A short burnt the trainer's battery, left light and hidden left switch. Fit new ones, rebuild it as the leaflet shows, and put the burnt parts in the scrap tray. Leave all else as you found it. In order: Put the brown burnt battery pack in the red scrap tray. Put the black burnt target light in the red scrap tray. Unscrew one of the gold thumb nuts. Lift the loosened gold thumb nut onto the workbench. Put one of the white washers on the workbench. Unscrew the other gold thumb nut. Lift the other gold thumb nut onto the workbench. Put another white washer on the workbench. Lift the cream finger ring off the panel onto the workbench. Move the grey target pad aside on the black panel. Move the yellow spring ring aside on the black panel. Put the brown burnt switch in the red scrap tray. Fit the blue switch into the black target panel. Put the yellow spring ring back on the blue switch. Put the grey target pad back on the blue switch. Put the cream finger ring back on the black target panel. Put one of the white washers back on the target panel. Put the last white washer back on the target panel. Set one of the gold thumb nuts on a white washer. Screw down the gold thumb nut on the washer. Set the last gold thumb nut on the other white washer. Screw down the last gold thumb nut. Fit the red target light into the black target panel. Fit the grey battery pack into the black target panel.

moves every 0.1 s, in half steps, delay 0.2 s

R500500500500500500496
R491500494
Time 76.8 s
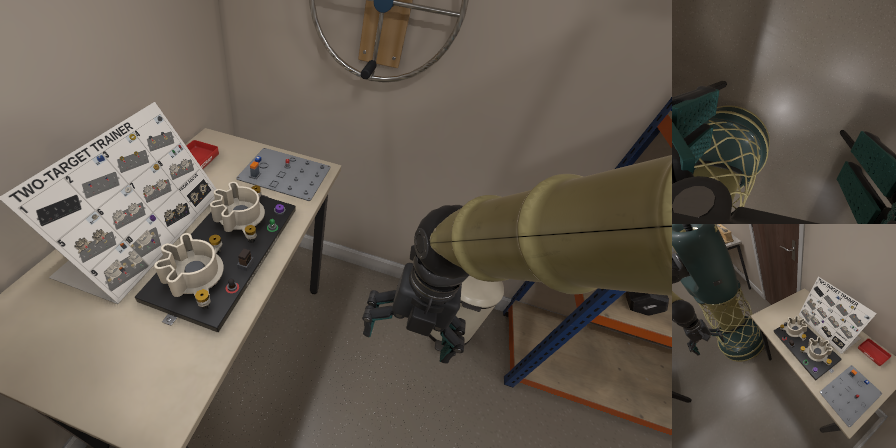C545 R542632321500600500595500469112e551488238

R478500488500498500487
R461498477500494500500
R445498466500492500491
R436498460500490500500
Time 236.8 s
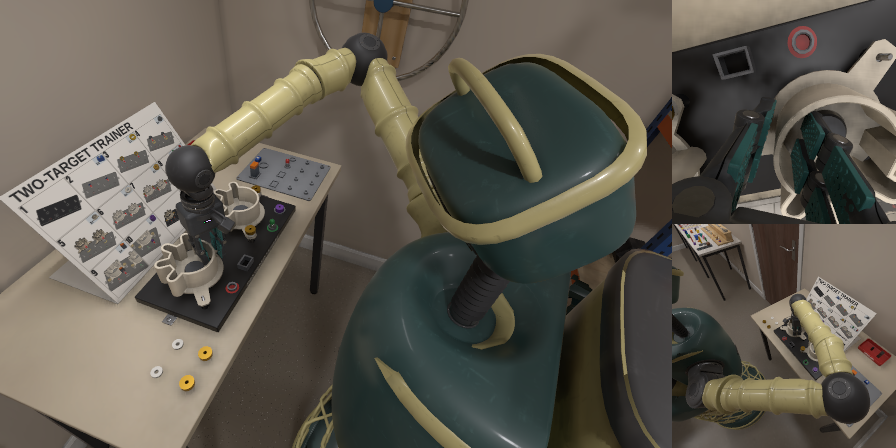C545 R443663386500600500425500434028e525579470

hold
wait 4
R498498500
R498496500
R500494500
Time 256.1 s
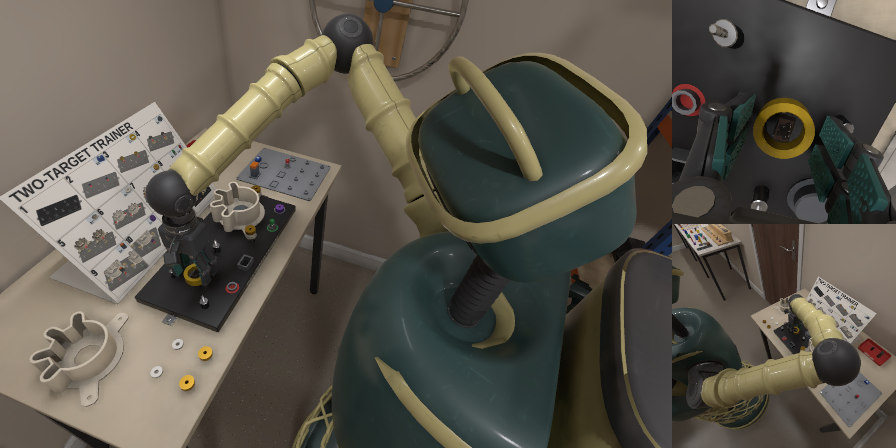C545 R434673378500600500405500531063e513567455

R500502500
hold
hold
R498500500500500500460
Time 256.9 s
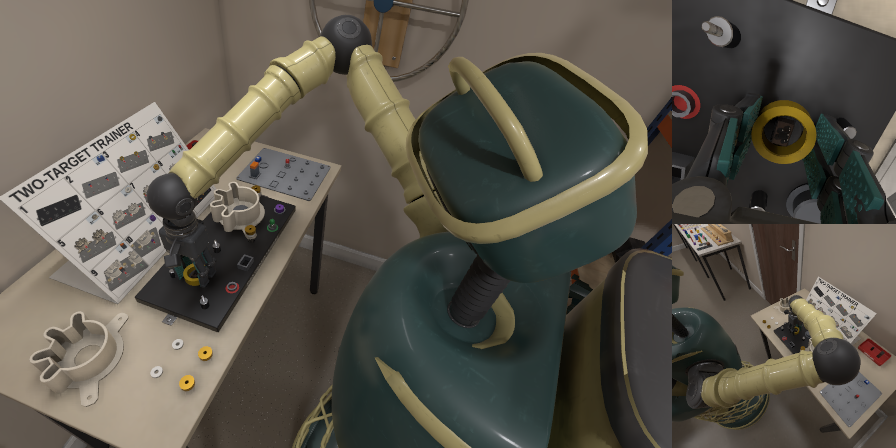C545 R434674378500600500405500531052e513567455

R500500500500500500490
hold
R500500500
hold
hold
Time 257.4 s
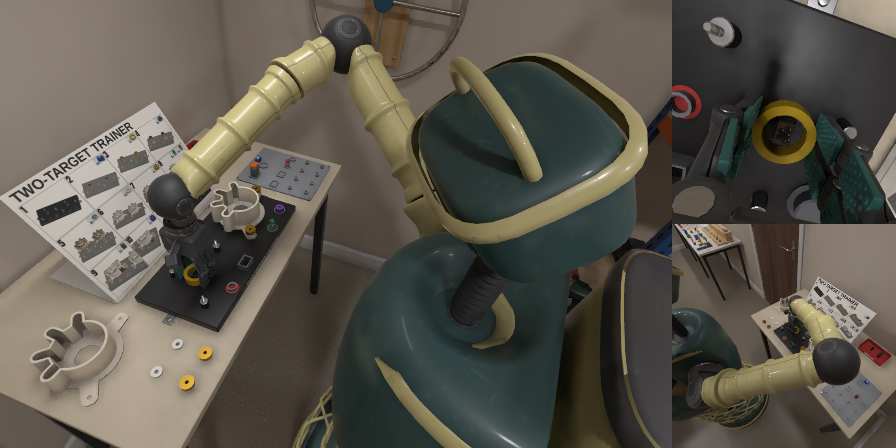C545 R434674378500600500405500531052e513567455

hold
R500498500
R500496500
R500492500
R500490498
R500486498
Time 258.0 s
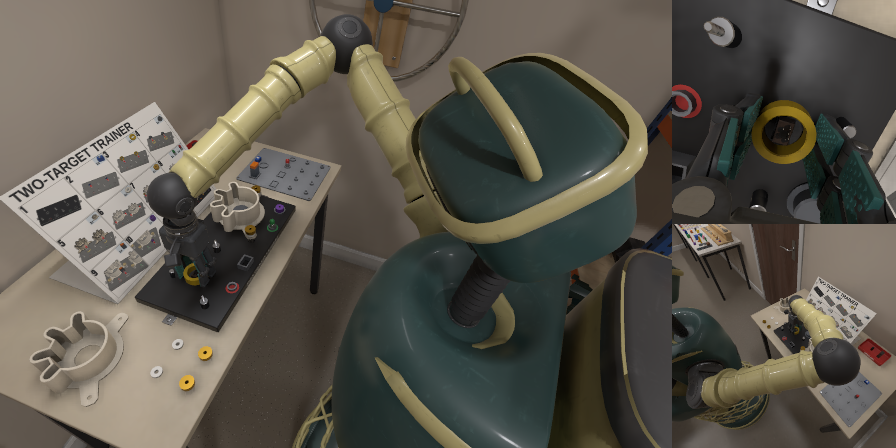C545 R434674378500600500405500531052e513567455

R500482500
R500476500
R500472500
R500478500e508496503
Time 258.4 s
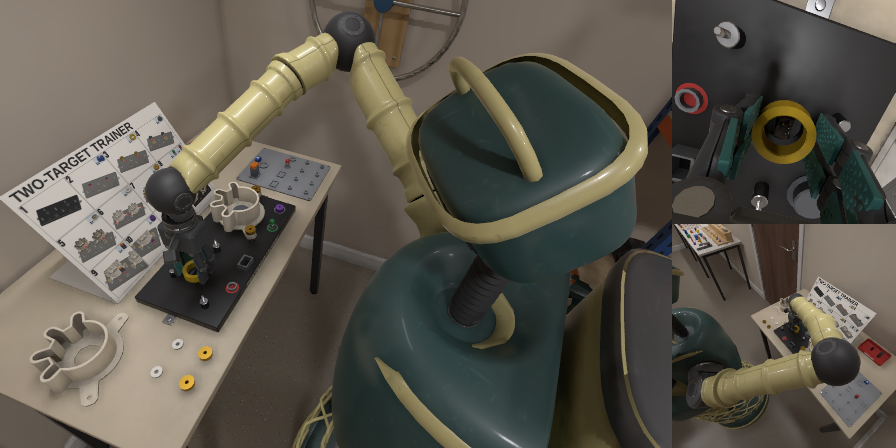C545 R434670378500600500405500531052e514566455

R500488500
R500496500
hold
hold
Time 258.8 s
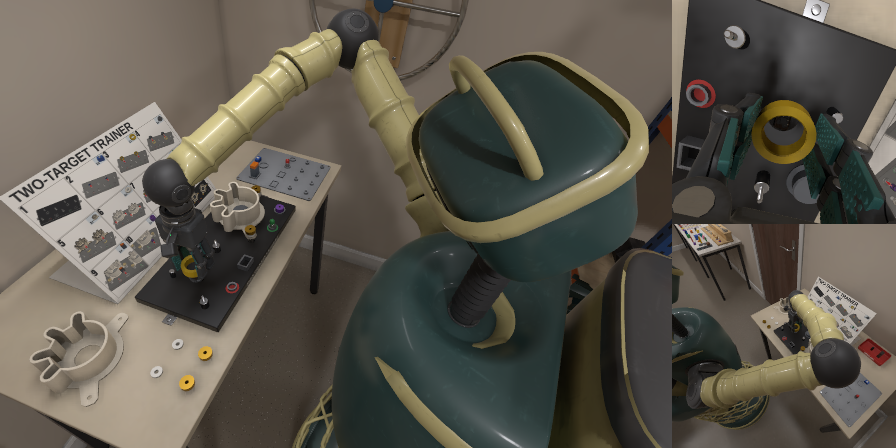C545 R434666378500600500405500531052e516564455

hold
R493498493
R487496483
R476496473
R467496468
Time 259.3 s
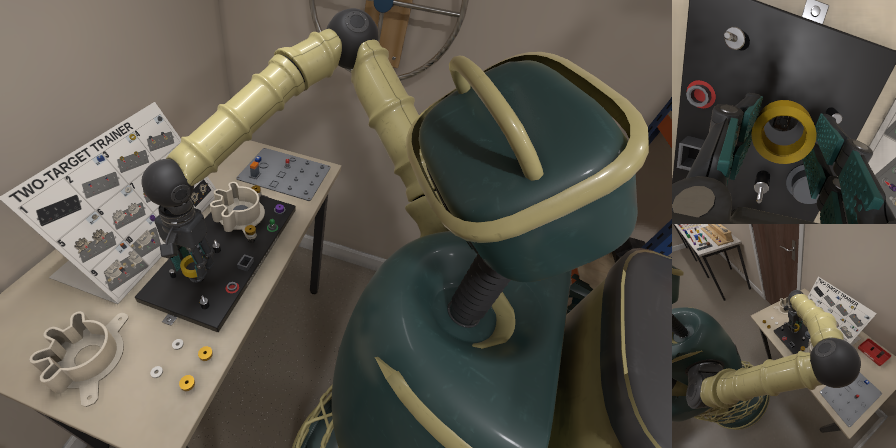C545 R434666378500600500405500531052e515564455

R463500469e462506475
R461504471e461512477
R462510475e463512477
R467512478
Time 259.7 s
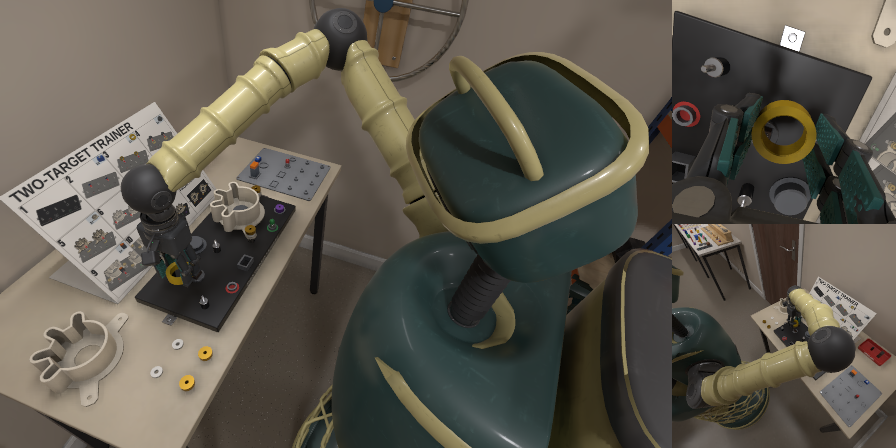C545 R427665371500600500405500531052e508564449

R478518484
R487524492
R494522497
R498518498
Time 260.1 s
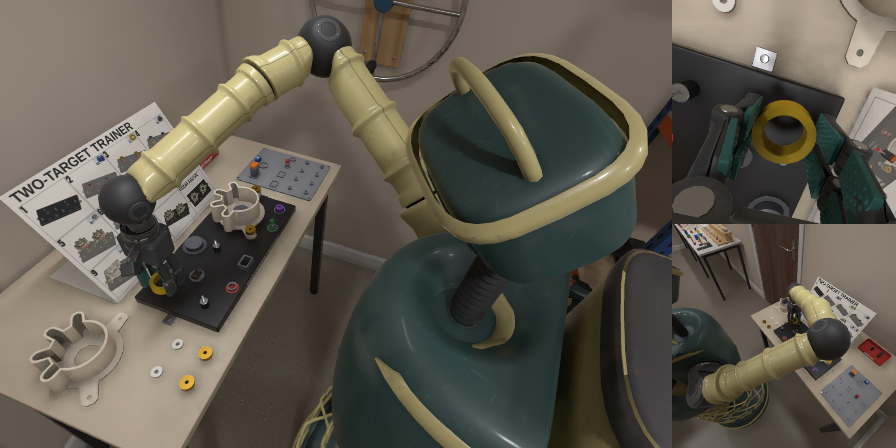C545 R420668367500600500405500531052e501566444

R500514498
R500514498
R500510500
R500506500
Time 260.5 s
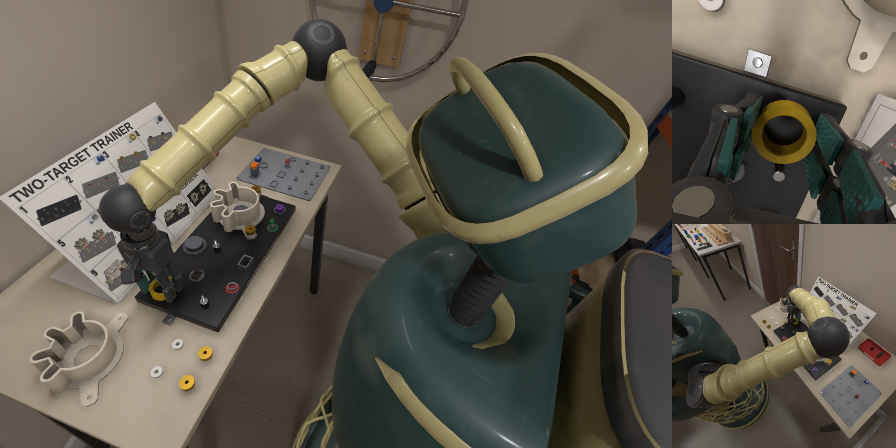C545 R420673366500600500405500531052e499568444

hold
hold
R500502500500502500515
R500502500500502500511
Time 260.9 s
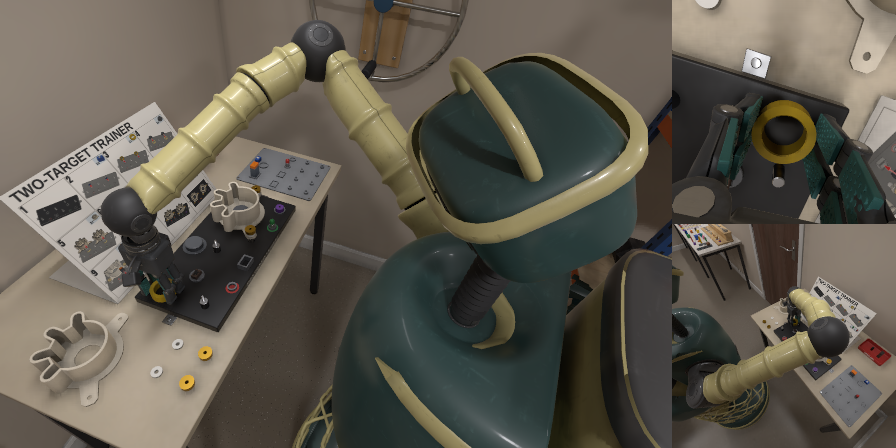C545 R419674366500600500405500531052e498568443

hold
hold
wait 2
R500492500
R500484500e505500505
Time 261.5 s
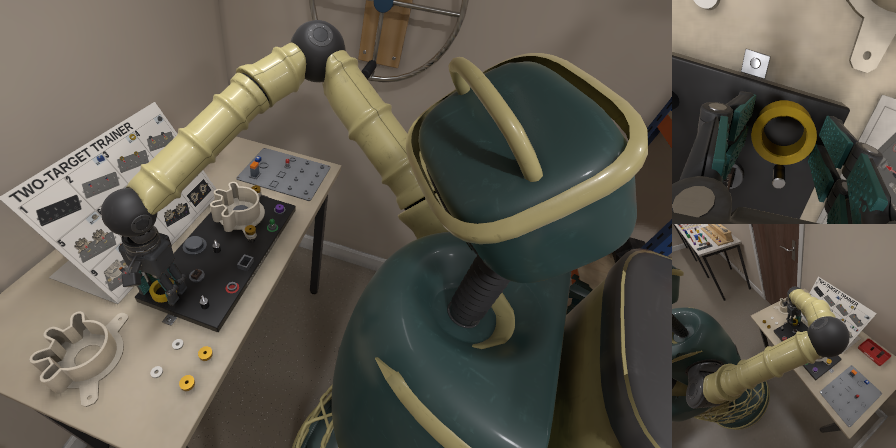C545 R419674366500600500405500532063e498568443

R500472500
R502468502500498500496
R514470511
R527476521500500500489
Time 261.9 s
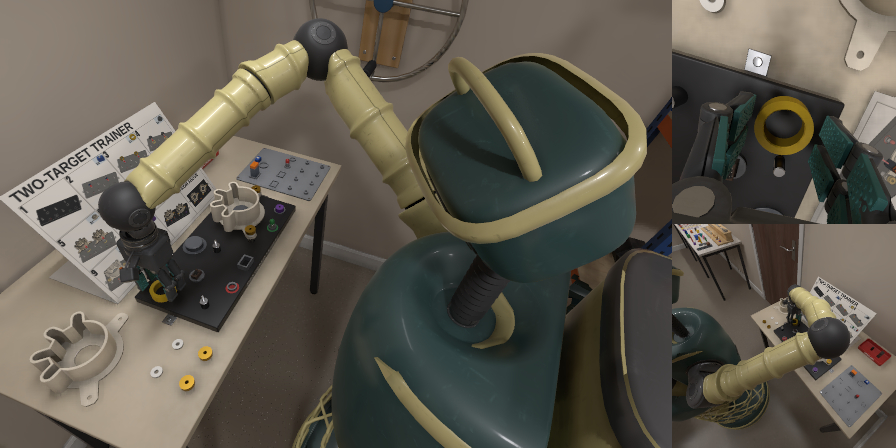C545 R419670366500600500405500532063e499567444

R534486528e537494529
R536494529500500498491e535500531
R538498527e536498529
R536498527500500500494
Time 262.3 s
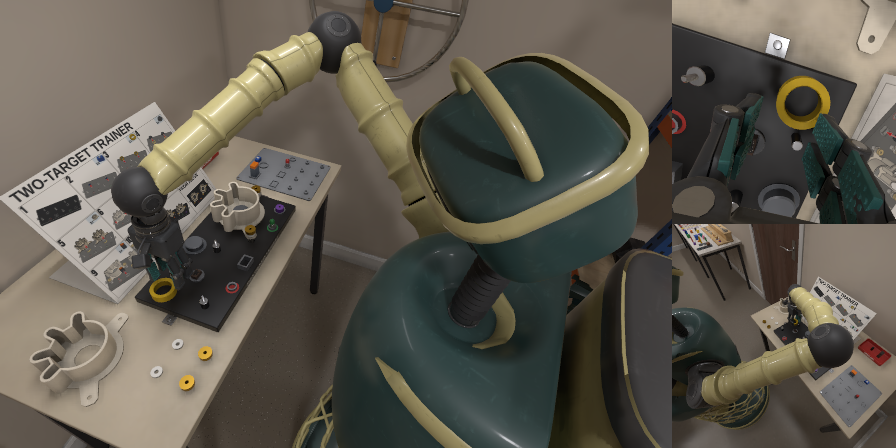C545 R425666371499600500405499531047e506565448

R530502524
R523508518
R514510511
R509506506
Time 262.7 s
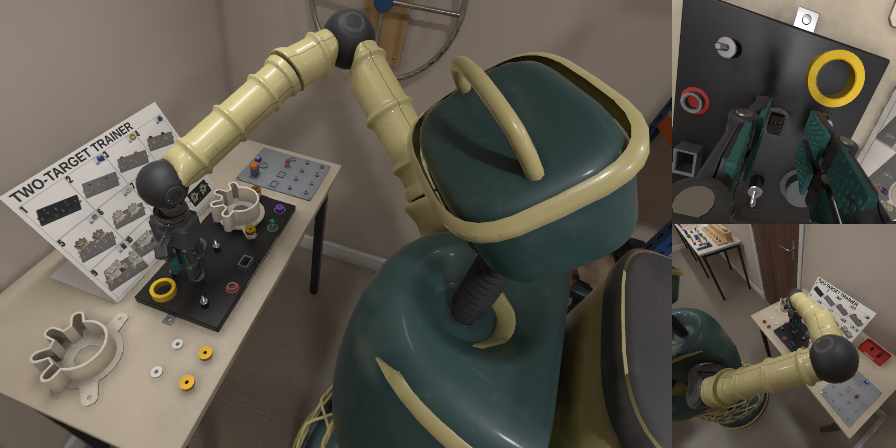C545 R433666377499600500405499531035e514564454

R506502503
R502500502500500498497
hold
hold
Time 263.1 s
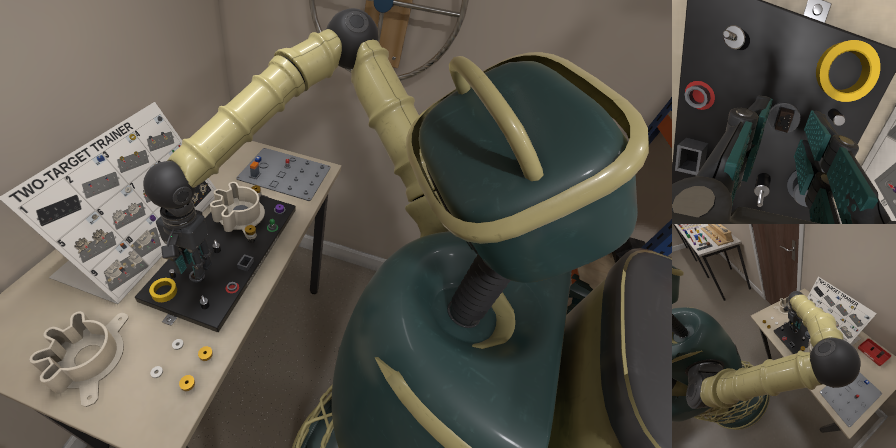C545 R435667378500600500405500531035e515564455

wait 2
R500504498
R498508498
R498514500
R500518500500500500497e495512505
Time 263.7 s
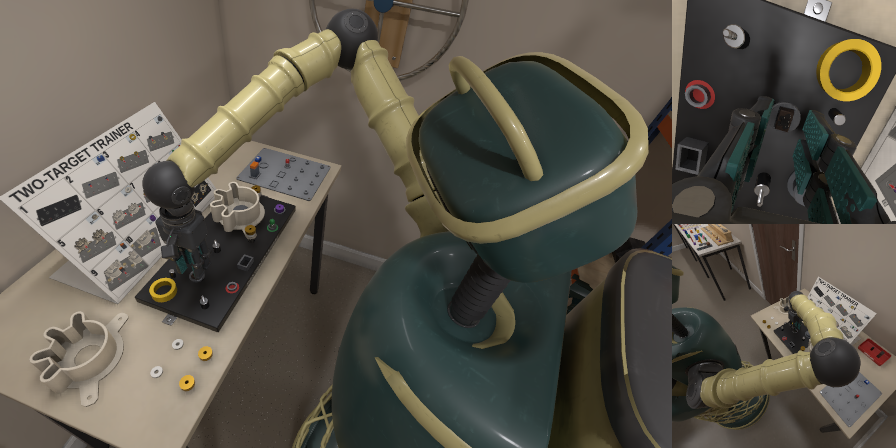C545 R435667378500600500405500531032e515564455

R502520498
R500518498
R498514498
R498508498
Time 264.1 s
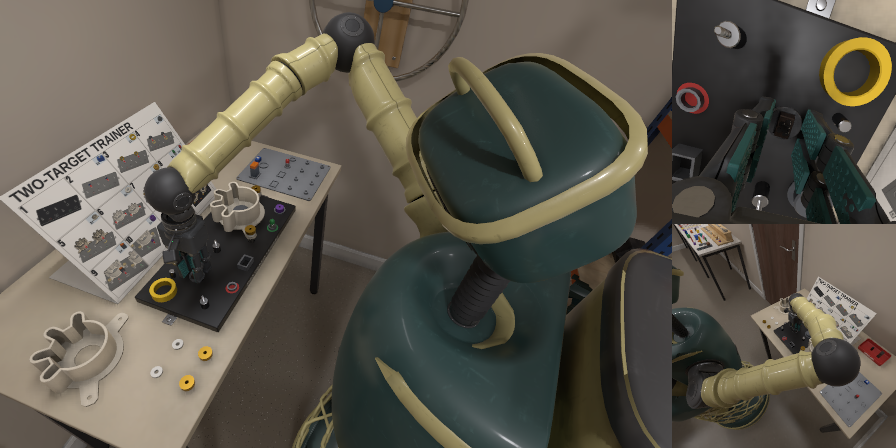C545 R435671378501600500405501531029e514566455

R500504500
hold
hold
R500502500500500500471
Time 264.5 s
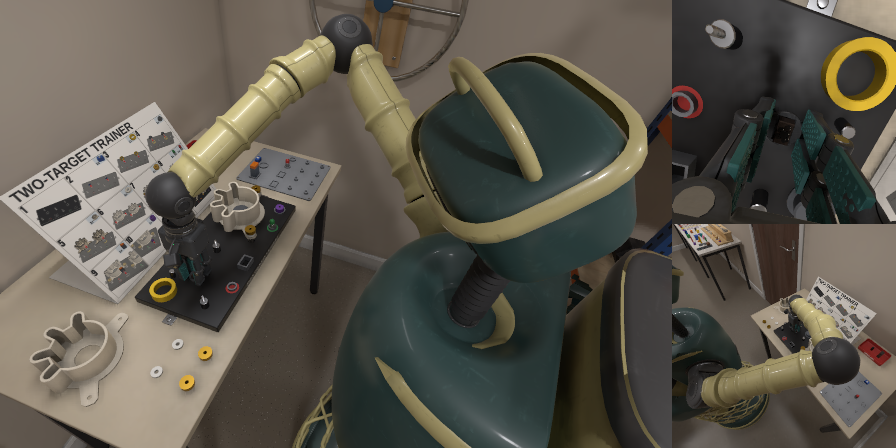C545 R434673378500600500405500531029e513567455

hold
hold
hold
hold
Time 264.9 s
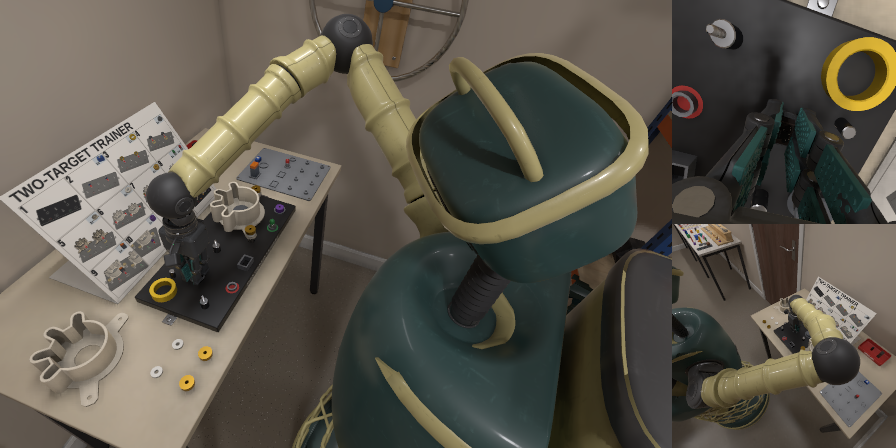C545 R434673378500600500405500531014e513567455

hold
hold
R500500500500500500500
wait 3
R500498500
R500496500
hold
R500494500
R500494500
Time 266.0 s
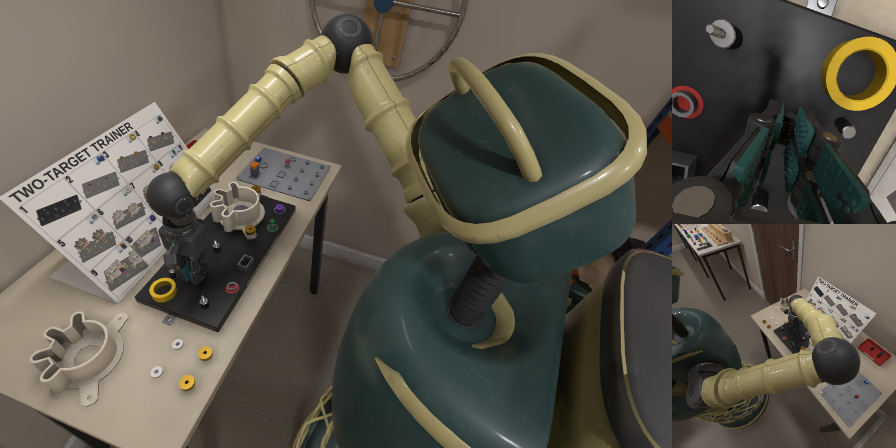C545 R434673378500600500405500531013e513567455

hold
R500496498
hold
hold
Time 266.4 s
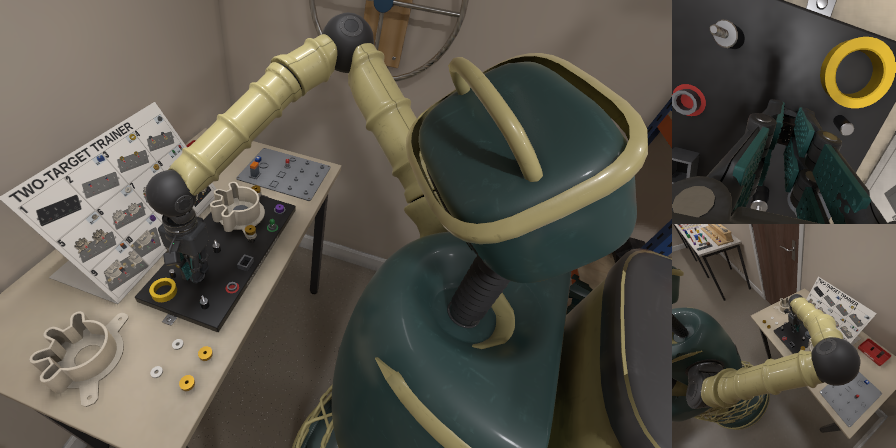C545 R435672378500600500405500531013e513566455

hold
R500498500
R500496500
R500494500
R500492500
R500486500
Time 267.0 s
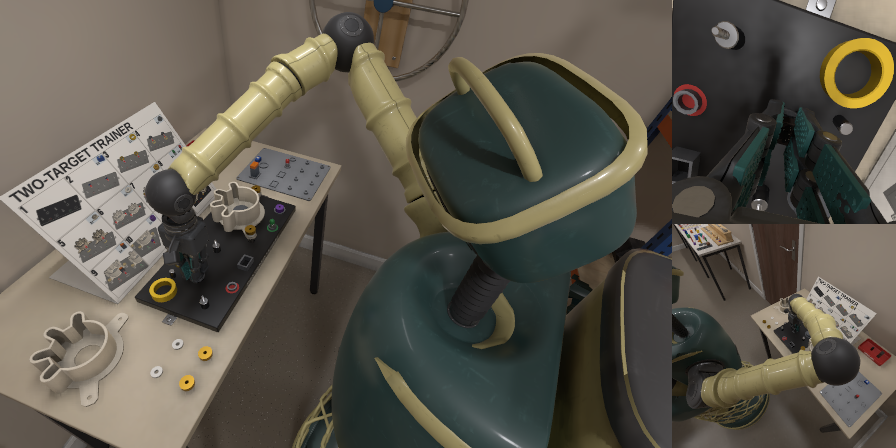C545 R434672378500600500405500531013e514566455

R500482498
R500478498e508498503
R500478500
R500482502
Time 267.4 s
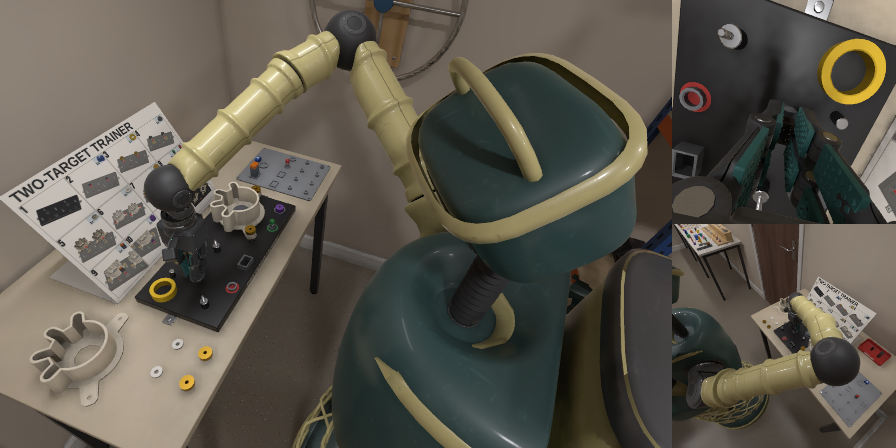C545 R435669378500600500405500531013e515564455

R500488500
hold
hold
hold
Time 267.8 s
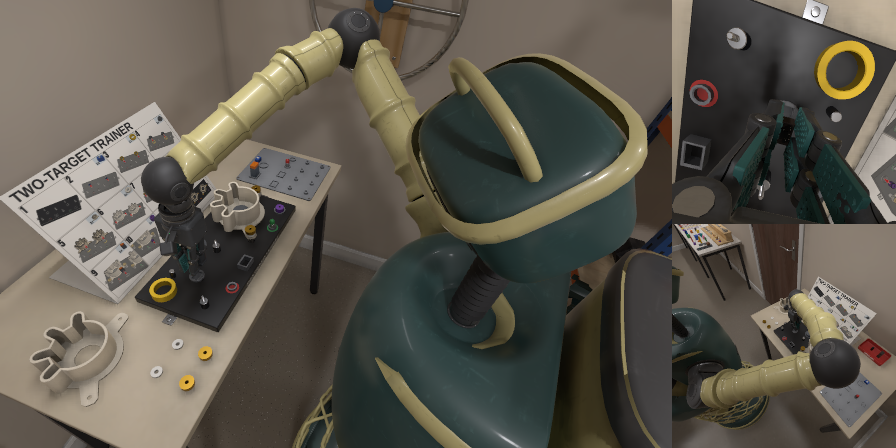C545 R435665378500600500405500531013e516564455

R503484509
R506466523
R513446543e550490525
R518438560e563494532
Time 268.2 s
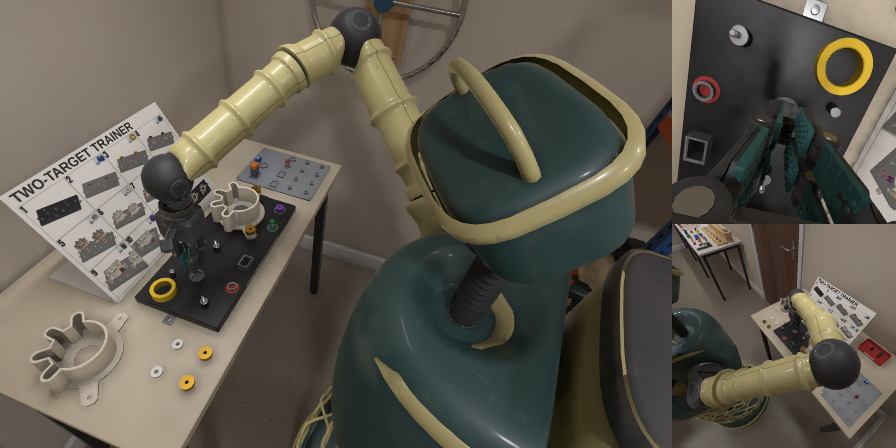C545 R435662380500600500405500531013e517563455

R523446575e573500537
R525462586e574508540
R524478592e570516541
R524490596e566520540
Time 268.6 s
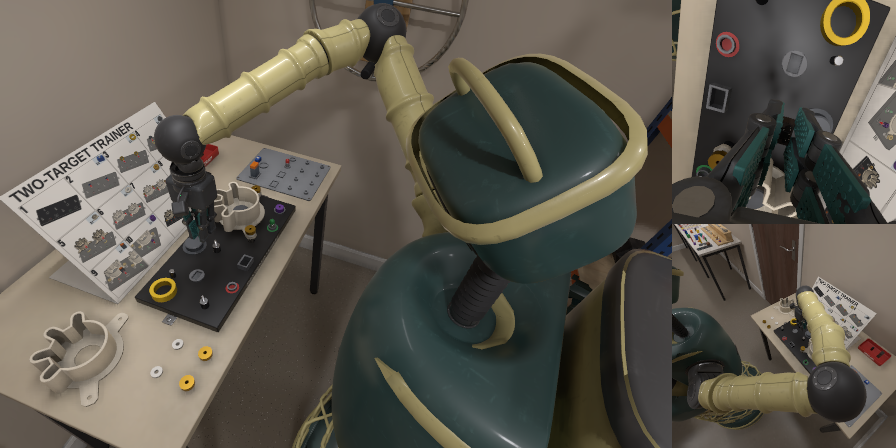C545 R439650394500600500405500531013e531562462

R521496599e562524538
R519500601e561526533
R519502601e558528531
R519502599e556528528
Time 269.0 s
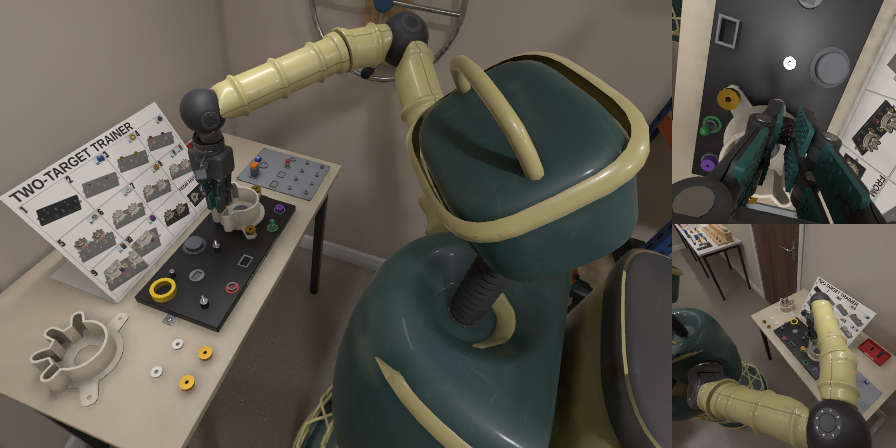C545 R444648416500600499405500531013e546567471

R519500597e553526524
R521500597e553528522
R521500599e551528521
R517500599e544526518
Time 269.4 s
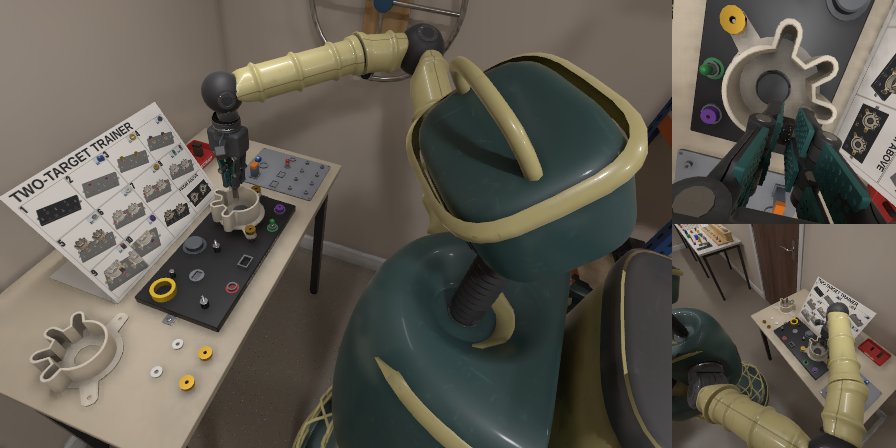C545 R449648438500600499405500531013e559573478

R497504597e518522511
R477512593e495518507
R463516593e479514504
R456516590e469512503
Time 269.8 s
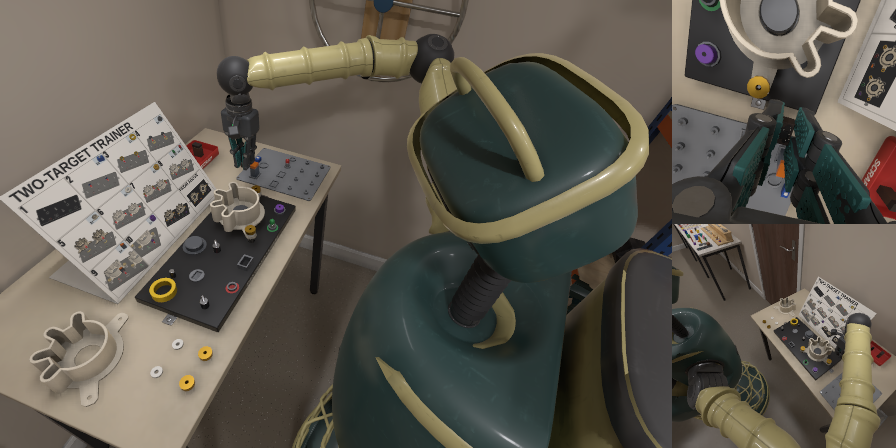C545 R450649460500600499405500531013e568579482

R445516578e453512500
R433518565e440510495
R420522551e424510491
R410526539e411512486
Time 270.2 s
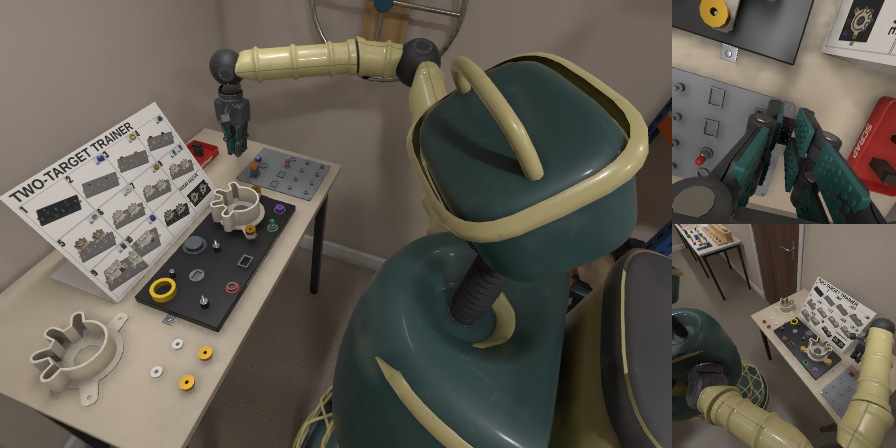C545 R440653479501600499405501531013e561583483

R407528534e406516481
R409528532e408520480
R421530522e420524482
R433532512
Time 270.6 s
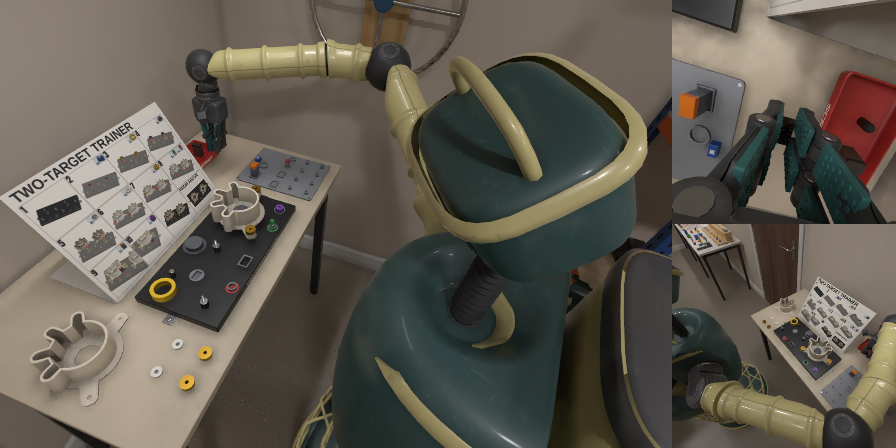C545 R421658488501600499405501531013e542586480

R440534508
R442532506
R457526502
R473516501
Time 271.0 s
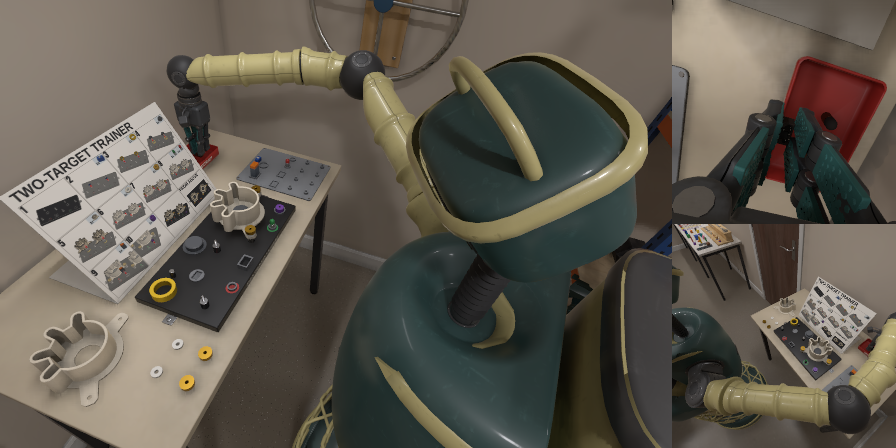C545 R407665492501600499405501531013e526591476

R488506498
hold
R498498498
hold
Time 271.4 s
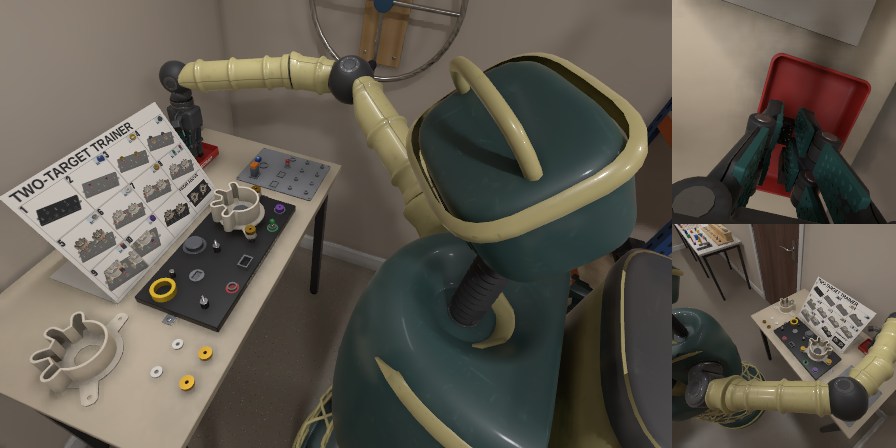C545 R402669493500600500405500531013e520594473

R498500498
R498506498
R500512500
R500522500
R500528498
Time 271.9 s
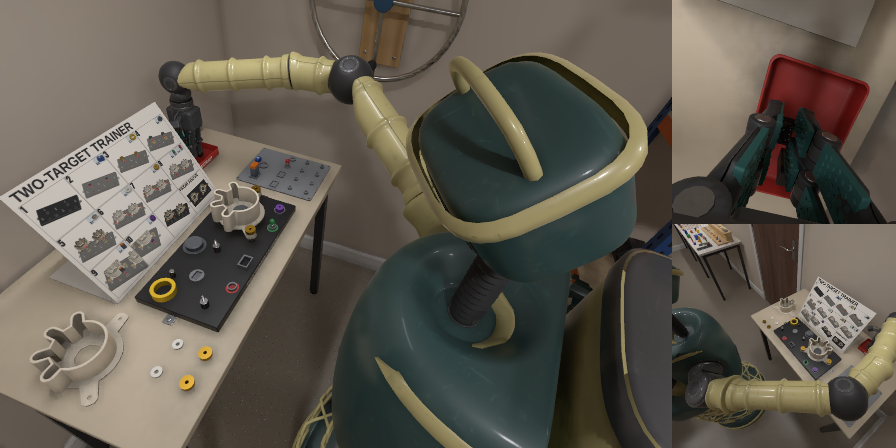C545 R402669492500600500405500531013e519594473

R500526498e501518506
R500520500
R502518500
R500514498
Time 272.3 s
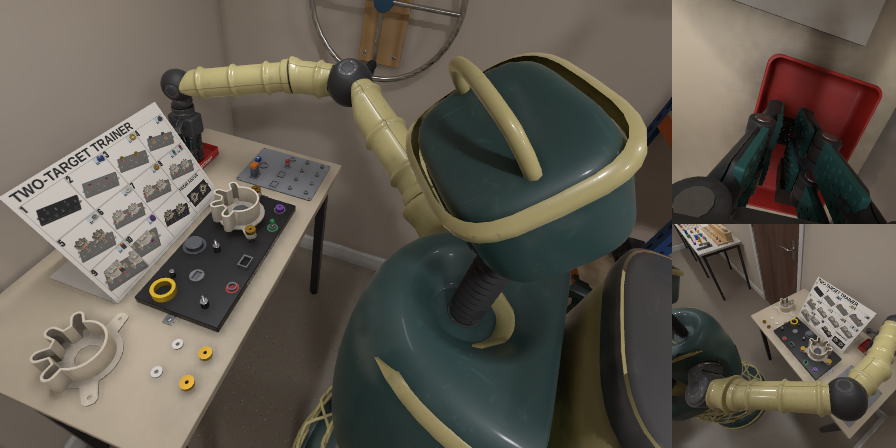C545 R402674492500600500405500531013e519596474

R500508498
R500504500
R500502500
hold
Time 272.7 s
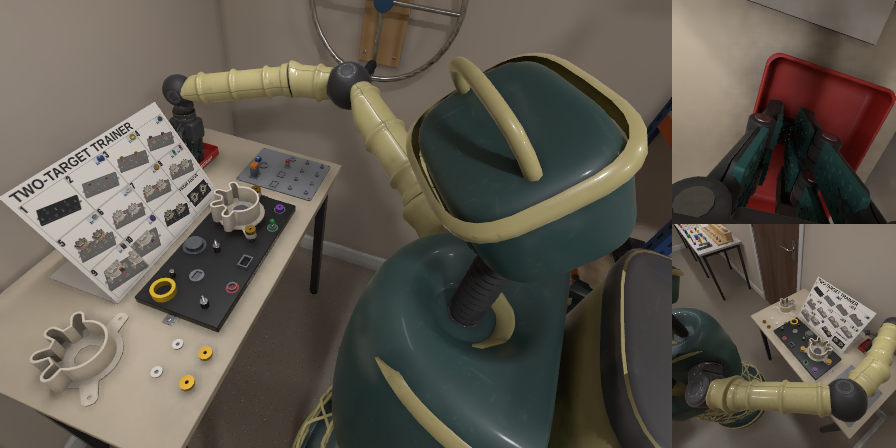C545 R402678492500600500405500531013e519598474

hold
R500500498500500500515
R500500498500500500506
hold
hold
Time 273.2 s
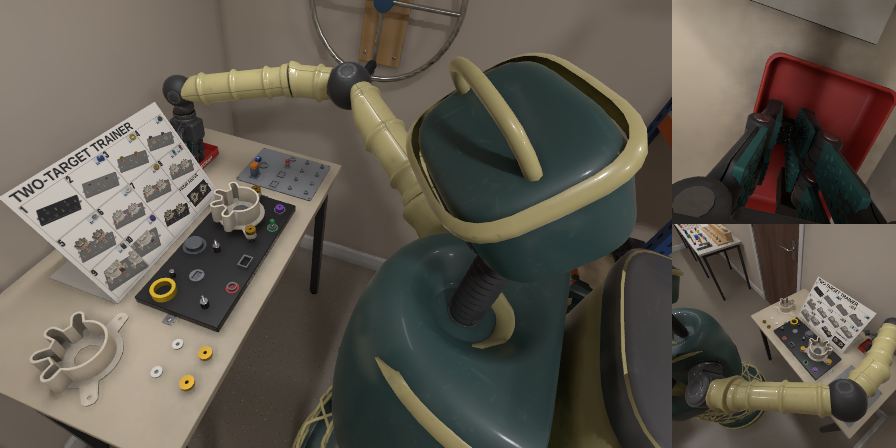C545 R402678492500600500405500531021e519598474

hold
hold
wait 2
R500494500
R500488500
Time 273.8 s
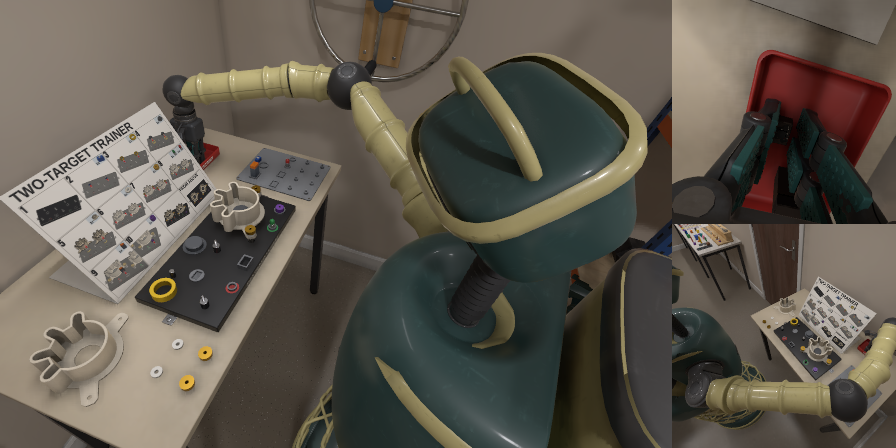C545 R402678492500600500405500531020e519598474

R498480500
R498472498
R500460498
R506454499500500500503
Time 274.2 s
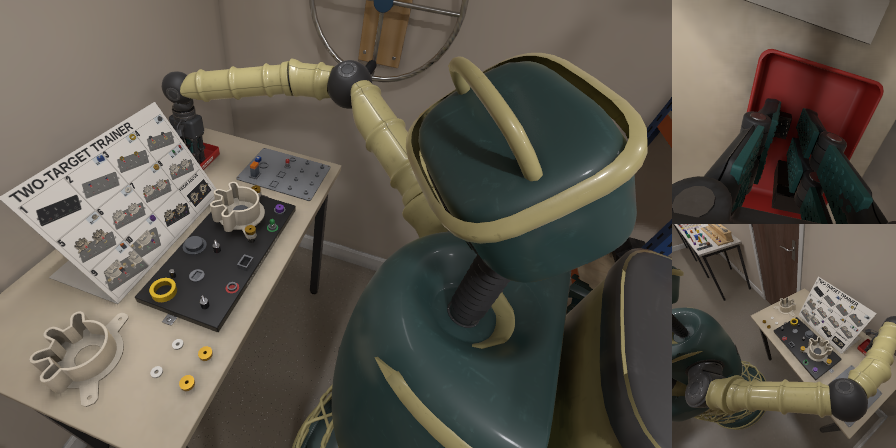C545 R402675493500600500405500531020e519597474

R532458502
R561466509500500500505e567480524
R578478516e582488531
R584490521e582494531
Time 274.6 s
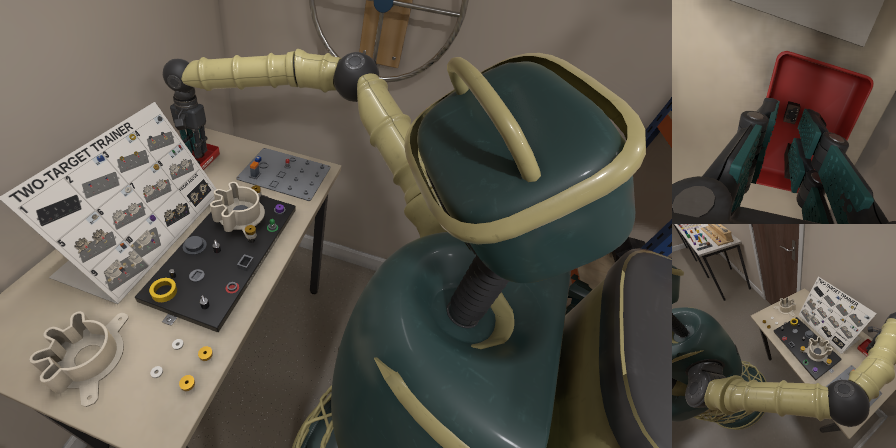C545 R407666493500600500405500531025e523592474

R583498523500500498503e583496527
R585500525500500498505e581500525
R585502527
R583504527498500500500
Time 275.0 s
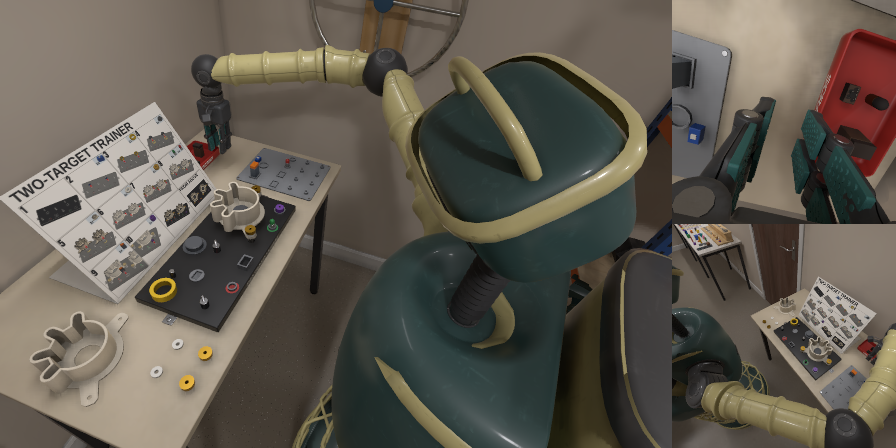C545 R425664498500600501405499531031e541590481

R575506524
R564510518
R551516509e545516512
R540522503e537518511
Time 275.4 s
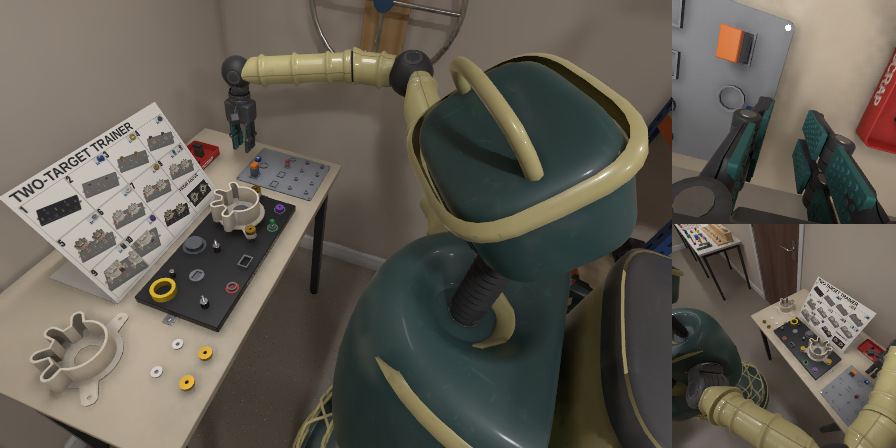C545 R443665504499600500405499531031e559591485

R526520501
R516510501
R506502499
hold
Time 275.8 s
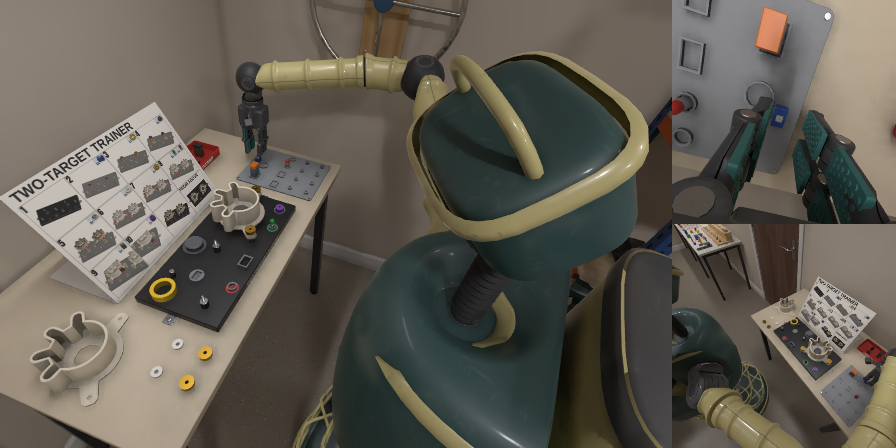C545 R450670505499600500405500531031e568594487

hold
R500504498
R500510498
R500518498
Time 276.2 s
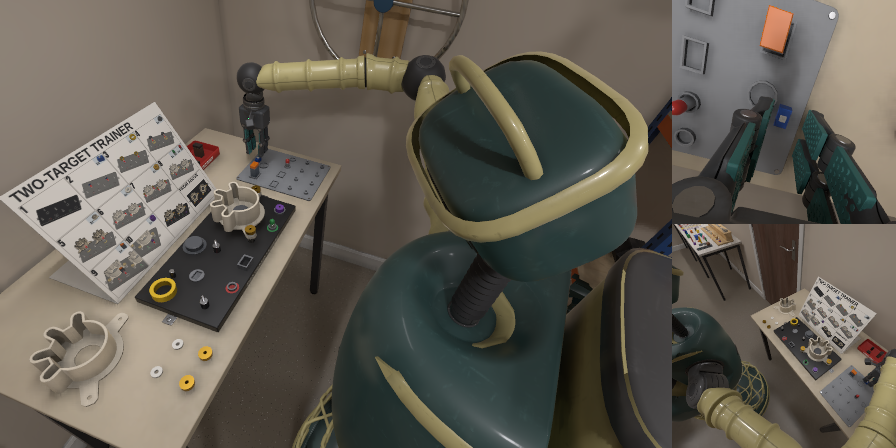C545 R451670505500600500405500531031e569594488

R500522498500500500497
R500524498
R501522496
R501516496
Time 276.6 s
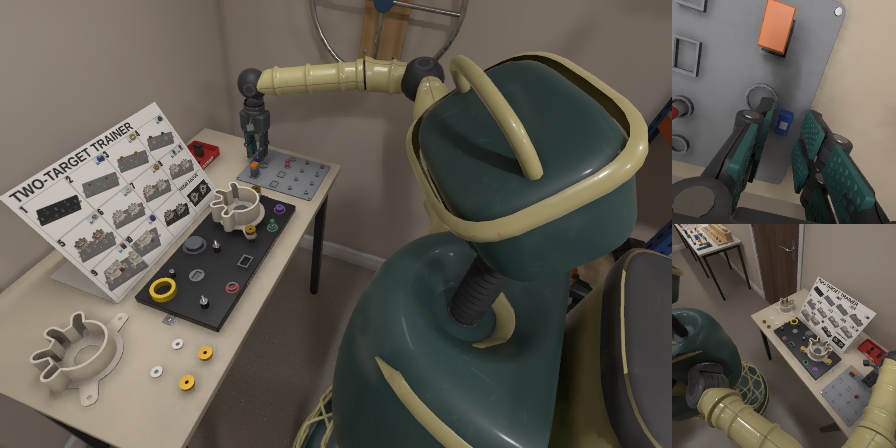C545 R451674505500600500405500532028e569595488

R500508498
hold
hold
R500500498
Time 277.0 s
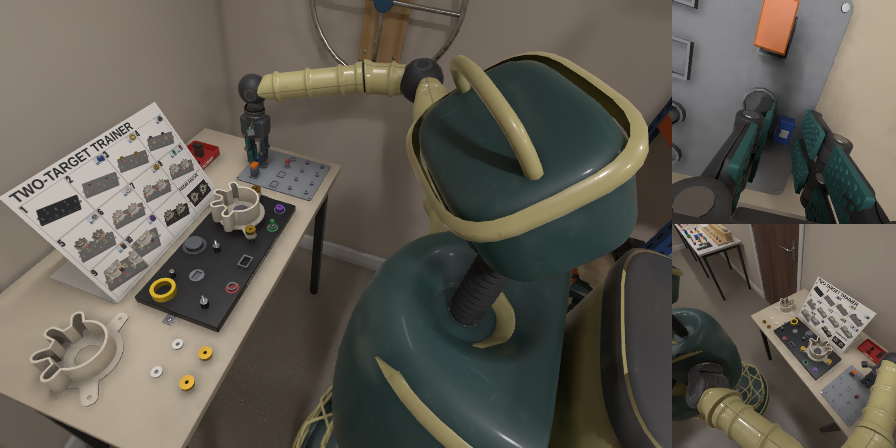C545 R451677504500600500405500531028e568596488

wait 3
R498498500500500500473
hold
R500500498
hold
